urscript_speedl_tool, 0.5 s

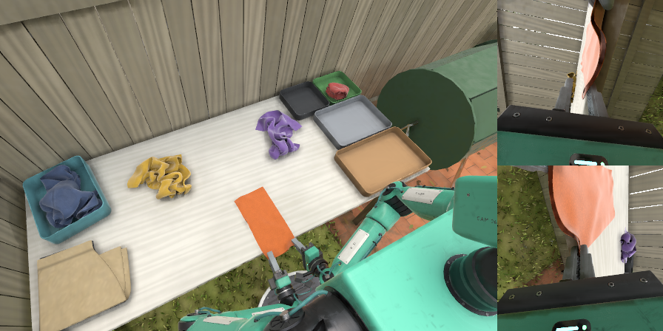R 206 1054 303, -45 47 76, -21 -88 42, 2. L 103 1051 249, -37 0 93, 0 100 0, 23. Base. Camera 1067, 2 85 53, 100 -2 0

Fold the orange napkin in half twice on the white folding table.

speedl(in_tool([0.000, 0.000, 0.000, 0.00, 0.00, 0.00]), a=5) # right
rq_move(243) # right
speedl(in_tool([-0.001, 0.015, 0.000, 0.00, 0.00, 0.00]), a=5) # left
rq_move(236) # left
set_base([0.000, 0.000, 0.000])
